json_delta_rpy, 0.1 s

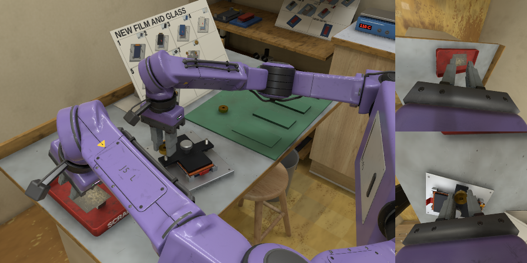R 589 -12 80, 0 0 -100, 97 -24 0, 29. L 672 237 158, 46 -20 -86, 79 -34 50, 26. Base. Camera 287 637 654, 25 -76 -59, -95 -31 0

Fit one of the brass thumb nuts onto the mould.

{"right": {"position": {"x": 0.1, "y": 0.0, "z": -3.8}, "grip": 0.18}}
